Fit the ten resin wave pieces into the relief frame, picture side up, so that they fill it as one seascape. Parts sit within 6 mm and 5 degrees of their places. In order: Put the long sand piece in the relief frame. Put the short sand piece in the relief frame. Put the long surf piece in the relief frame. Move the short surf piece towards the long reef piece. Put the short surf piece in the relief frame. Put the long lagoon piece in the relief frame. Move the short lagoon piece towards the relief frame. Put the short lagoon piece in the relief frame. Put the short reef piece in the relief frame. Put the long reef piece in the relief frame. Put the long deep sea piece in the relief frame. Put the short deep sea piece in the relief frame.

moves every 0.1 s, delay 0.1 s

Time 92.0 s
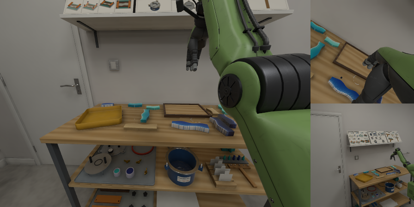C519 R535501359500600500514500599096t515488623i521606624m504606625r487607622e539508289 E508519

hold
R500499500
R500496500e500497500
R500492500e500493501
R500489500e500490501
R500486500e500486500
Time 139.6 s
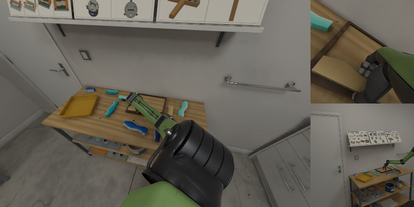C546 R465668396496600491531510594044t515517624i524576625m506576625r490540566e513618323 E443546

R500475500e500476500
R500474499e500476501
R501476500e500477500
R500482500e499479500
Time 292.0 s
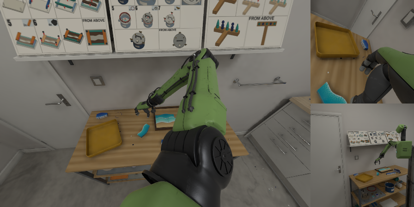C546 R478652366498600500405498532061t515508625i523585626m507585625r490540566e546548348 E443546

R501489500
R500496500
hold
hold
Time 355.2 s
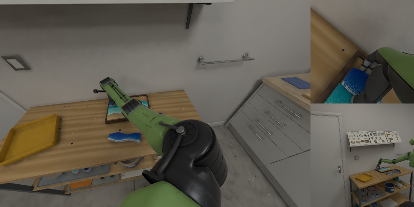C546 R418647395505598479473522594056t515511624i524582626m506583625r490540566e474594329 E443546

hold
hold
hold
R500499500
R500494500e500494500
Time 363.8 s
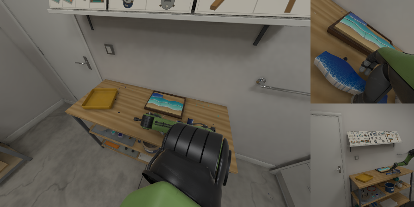C546 R498662353501600502545498590056t515511624i524582626m507582625r490540566e558618307 E443546

R500506500
R500504500
hold
hold
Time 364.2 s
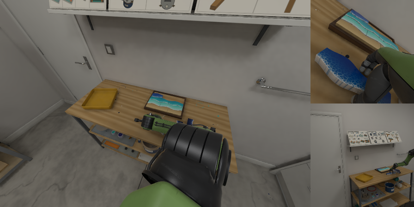C546 R498665353500600501545499590056t515511624i524582626m507582625r490540566e559619306 E443546

hold
Rt500508500i500492500m500492500
Rt500512500i500488500m500488500
Rt500512500i500488500m500488500
Rt500511500i500490500m500488500
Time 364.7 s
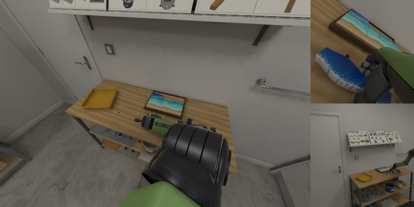C546 R498665353500600501545499590042t515518625i524575626m507575625r490540566e559619306 E443546

Rt500507500i500502500m500495500
Rt501506499i499495499m500498499
Rt502522493i498486496m499491495r500500498
Rt504536485i498478493m499483492r500500497
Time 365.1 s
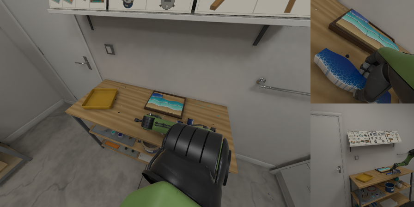C546 R498665353500600501545499590032t515523625i524571626m507569626r490540566e559619306 E443546

Rt505540483i498477493m499481492
Rt505541483i497476493m499480492r500500497
Rr500500497
hold
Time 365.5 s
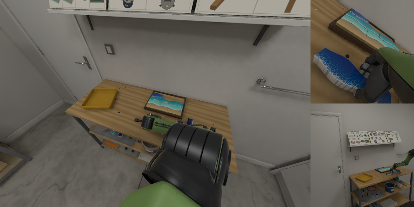C546 R498665353500600501545499590030t514524624i523570626m507568625r490540562e559619306 E443546

Rt506541482i498477492r500501497
hold
Rt505540483i498478492m499482492r500501497
hold
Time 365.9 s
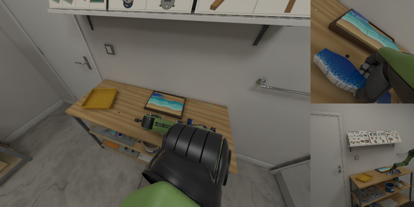C546 R498665353500600501545499590029t514524624i523569626m506567625r490541558e559619306 E443546

Rt505539484i498478493r500501498
hold
hold
R499498500
R499491500e500491500
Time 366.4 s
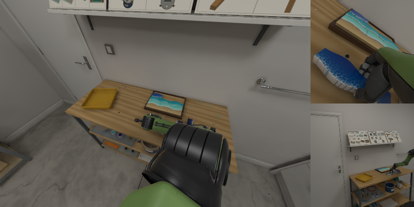C546 R498665353500600501545499589030t514524624i524569626m507567625r490542556e559619306 E443546

R500482500500499500500t505538484i497479493r500501500e500482500
R500474500e500475501
R501471499e500475501
R500472499e500476501
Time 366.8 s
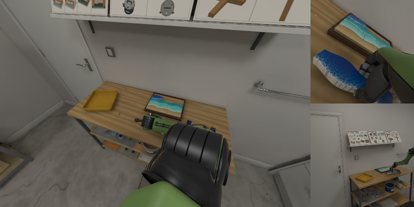C546 R498665353501600501544499590030t514524624i524569626m507567625r490543556e559620306 E443546

R500477500e500477500
R500485500e500483499
hold
hold
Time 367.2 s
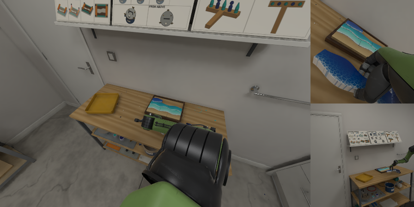C546 R499665353501600501544499590030t514524624i524569626m507567625r490543556e559619306 E443546

hold
hold
hold
B500500499
B501500492
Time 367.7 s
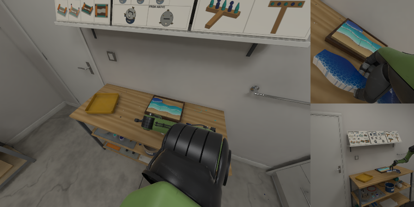C546 R498665353501600501544499590030t514524624i524569626m507567625r490543556e559619306 E443546

B502500482
B503500469
R501499500 B505500458
B506500447
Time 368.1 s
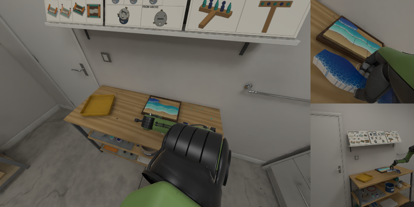C546 R499665353501600501544499590030t514524624i524569626m507567625r490543556e558619307 E443546

B507500439
R500499499500501500500 B507500431
B509499425
B509499420
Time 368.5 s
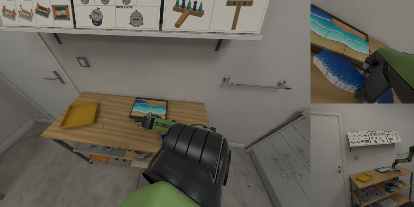C546 R499665353501600501545499589030t514524624i524569626m507567625r490543556e557618307 E443546

B509499417
B509499416
B510499415
B510499416
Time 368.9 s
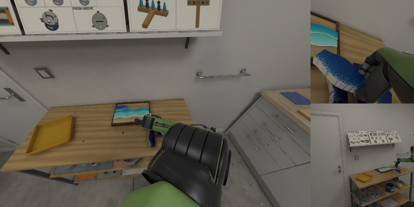C546 R499665353501600501545499589030t514524624i524569626m507567625r490543556e557619307 E443546

R500499500 B509499420
B508499426
B508499431
R500499499 B507500439
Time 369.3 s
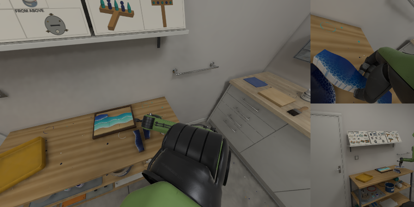C546 R499665353501600501545499589029t514524624i524569626m507567625r490543556e557619307 E443546

B506500448
B504500458
B503500469
R499499500 B502500480
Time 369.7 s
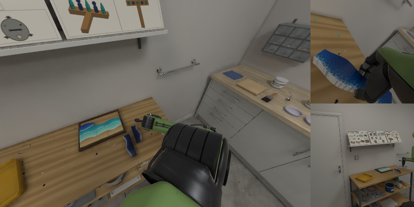C546 R499665353501600501545499589029t514524624i524569626m507567625r490543556e558619306 E443546

hold
R498499500500499500500
Rt506538485i497478493
hold
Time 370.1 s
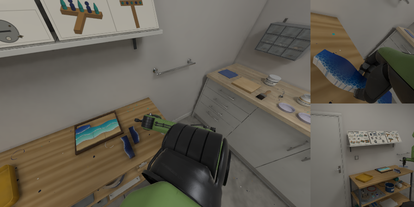C546 R499665353501600501544499590029t514524624i524569626m507567625r490543556e559619306 E443546

hold
hold
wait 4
B500500499
B500500492
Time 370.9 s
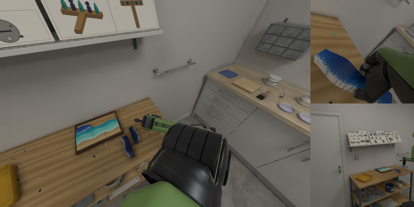C546 R499665353501600501544499590029t515524624i523569626m507567625r490543556e559619306 E443546

B500500482
B500500477
B500500483
hold
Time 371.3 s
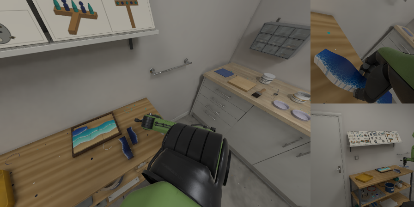C546 R499665353501600501544499590029t515524624i523569626m507567625r490543556e559619306 E443546

hold
hold
B500500500
hold
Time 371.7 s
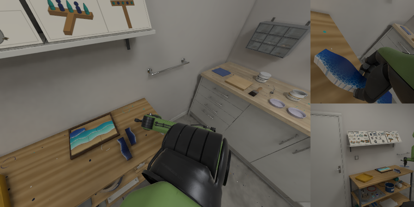C546 R499665353501600501544499590029t515524624i523569626m507567625r490543556e559619306 E443546

Rt504538484m499483493
hold
hold
R491499503499498501500
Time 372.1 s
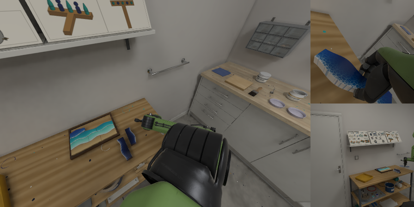C546 R499665353501600501544499590029t515524624i523569626m507567625r490543556e559619306 E443546

R481498508499496502500
R468498514498494503500
R459497518498492504500
R454496519497491504500
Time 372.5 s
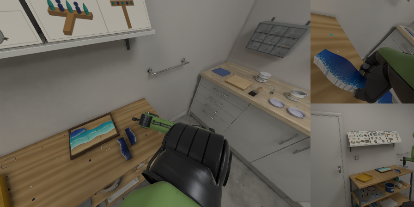C546 R492665356499600499540501592029t515524624i523569626m507567625r490543556e553622307 E443546

R453494518497490503500
R453493516497489503500
R453493515498489504500
R453492514498489504500
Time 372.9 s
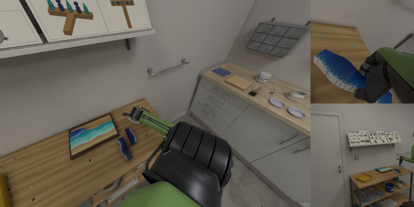C546 R473663364495600494526507596029t515524624i523569626m507567625r490543556e535627309 E443546

R453491514498488503500
R452489512498488502500
R452488511498487502500
R452487509498487502500
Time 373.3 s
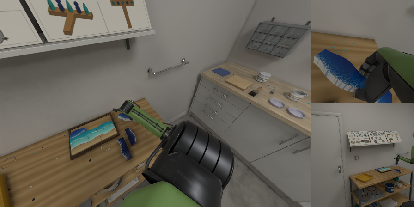C546 R454660369492599489510511599029t515524624i523569626m507567625r490543556e517627311 E443546

R452488507498487502500
R451487506498486501500
R451486506498485501500
R452482504499485501500
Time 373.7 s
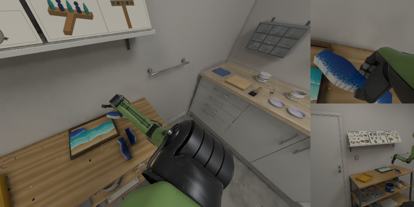C546 R434656373493599484491515598029t515524624i523569626m507567625r490543556e499623314 E443546

R453480502499485501500
R453479500499484500500
R452479498499484500500
R452478495500483500500
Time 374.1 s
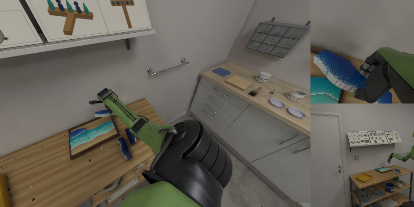C546 R415649374497598481470517594029t515524624i523569626m507567625r490543556e482614316 E443546

R454478492500483500500
R459479491500484500500
R465480490501486500500t503538485
R475484492501490500500
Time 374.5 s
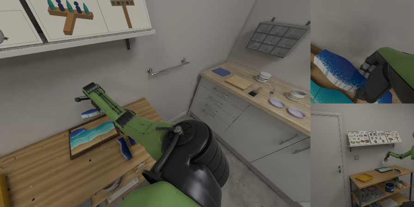C546 R397640372503598481449518584029t515524624i523569626m507567625r490543556e467601317 E443546

R483489494501493500500
R491494497500496500500
R496497498
hold
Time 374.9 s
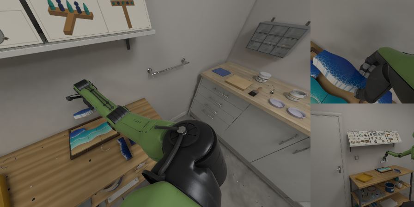C546 R389636369506598482439518578029t514524624i523569626m507568625r490543556e461594317 E443546

Rt505537485i498479493
hold
hold
hold
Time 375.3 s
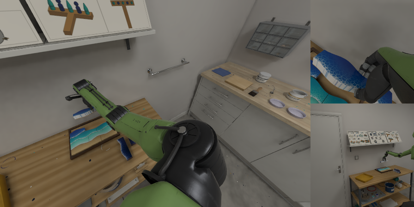C546 R389636369506598482439518578029t514524624i524569626m507568625r490543556e461593317 E443546

R501499499
hold
hold
hold
hold
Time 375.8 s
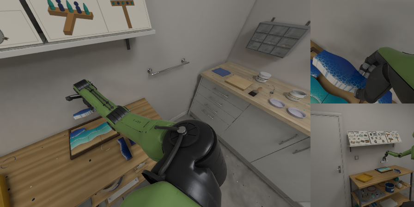C546 R389636369506598482439518578029t514524624i524569626m507568625r490543556e461594317 E443546

R500502500e500503500
R500508500e500510500
R500517499e500518500
R499523499e500522500
R499528500e500524499
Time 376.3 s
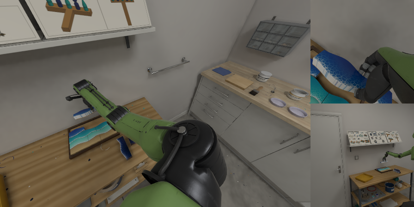C546 R389636369506598482439518578029t514524624i524569626m507568625r490543556e461594317 E443546

R500526500t506537485e500524500
R500523499e500523500
R500520499e500522500
R500521499e500522500
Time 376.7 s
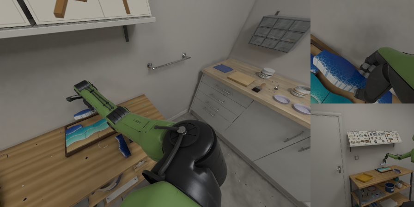C546 R389637369506598482439518578029t515524624i524569626m507567625r490543556e461594317 E443546

R500520500e500522500
R500522500e500522500
R500520500e500521500
R500520499e500521500
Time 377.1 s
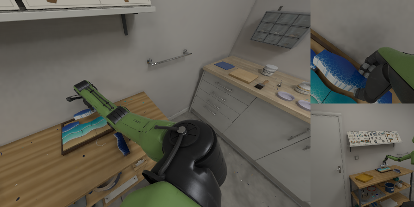C546 R389637369506598482439518578029t515524624i524569626m507567625r490543556e461594317 E443546

R500517499e499521500
R500512499e499519500
R499505500
R499500500
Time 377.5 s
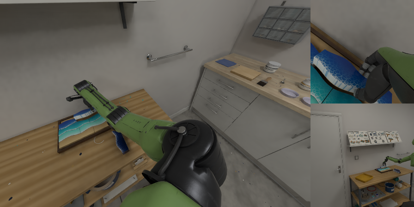C546 R389637369506598482439518578029t515524624i524569626m507567625r490543556e461594317 E443546

hold
hold
hold
hold
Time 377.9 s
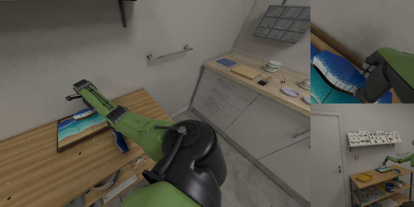C546 R389636369506598482439518578029t515524624i524569626m507567625r490543556e461594317 E443546

R500500499500500501500
R500500499501500501500
R501500499501501502500
R500501500
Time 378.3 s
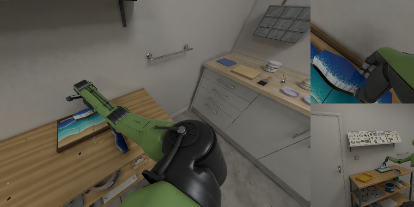C546 R389636369505598483439516578029t515524624i524569626m507567625r490543556e461595317 E443546

R500502500
R499501500499501500500
R499502499
R500504499
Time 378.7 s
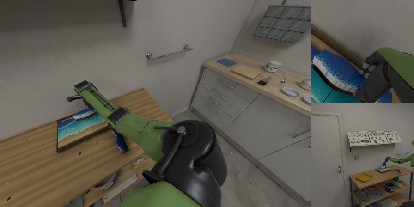C546 R389637369504598483441516579029t515524624i524569626m507567625r490543556e462595316 E443546

R500505499
R500505499
R499505499
R499505499
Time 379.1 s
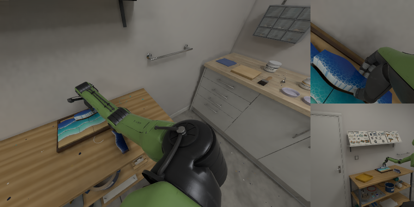C546 R389640369504598482441516579029t515524624i524569626m507567625r490543556e462596316 E443546

R499504500
R500503500
R500502499
hold
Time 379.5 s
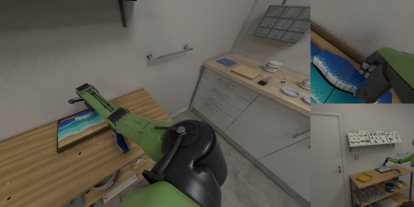C546 R389642369504598482441516579029t515524624i524569626m507567625r490543556e462596316 E443546

R499499499
R498498499
hold
R499499499499500500500
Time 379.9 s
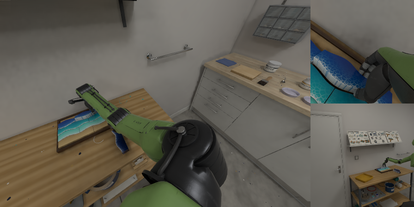C546 R388642369504598482440516579029t515524624i524569626m507567625r490543556e462596316 E443546

R499499498
R498499498
hold
R498499499
